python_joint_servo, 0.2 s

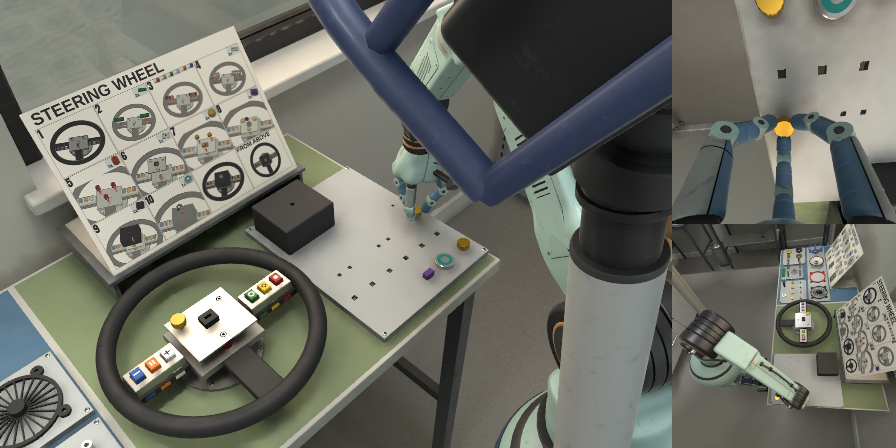R joints 30 33 100 7 40 -85, 422 -262 29, 0 0 -100, 65 76 0, 19, tips 0 -18 146, 16 9 146, -15 8 146. Torso joints 255. Base. Camera -84 494 823, 51 -53 -68, -75 -66 -5
arm.servo_j([0.532, 0.579, 1.739, 0.124, 0.692, -1.487])
arm.gripper.move(0.019)
arm.move_thumb(0.000, -0.018, 0.146)
arm.move_index(0.016, 0.009, 0.146)
arm.move_middle(-0.015, 0.008, 0.146)
torso.move(0.255)
base.move(0.000, 0.000, 0.000)

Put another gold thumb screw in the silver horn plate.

arm.servo_j([0.533, 0.549, 1.737, 0.119, 0.724, -1.482])
arm.gripper.move(0.005)
arm.move_thumb(0.000, -0.011, 0.143)
arm.move_index(0.005, 0.003, 0.141)
arm.move_middle(-0.004, 0.003, 0.141)
